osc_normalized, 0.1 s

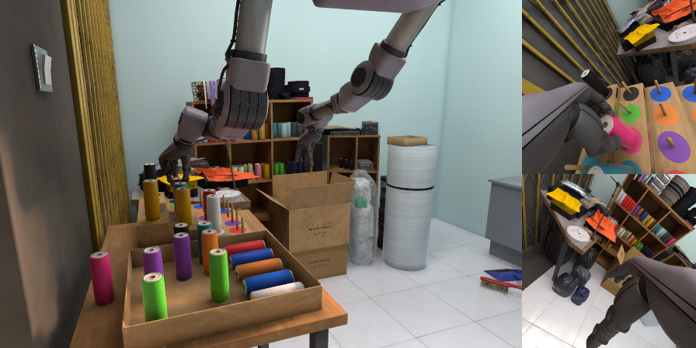R 624 -129 184, 0 0 -100, 100 0 0, 96, tips 15 -12 123, 26 105 124, 5 106 125, -16 106 122, -40 102 103. L 477 378 178, 1 0 -100, -86 -51 -1, 32, tips 15 -22 124, 22 -68 125, 5 -70 125, -12 -43 56, -28 -40 50. Base. Camera -616 455 420, 93 -30 -20, -31 -95 -2

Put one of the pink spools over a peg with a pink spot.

[0.000, 0.000, 0.000, 0.000, 0.000, 0.000, -1.00, 0.000, 0.000, 0.000, 0.000, 0.000, 0.000, 0.000, 0.000, 0.000, 0.000, 0.000, 0.000, 0.000, 0.000, 0.000, -0.001, 0.000, 0.014, 0.000, 0.000, 0.000, 0.31, 0.000, 0.000, 0.000, 0.000, 0.000, 0.000, 0.000, 0.000, 0.000, 0.000, 0.000, 0.000, 0.000, 0.000, 0.000, 0.000, 0.000, 0.000]
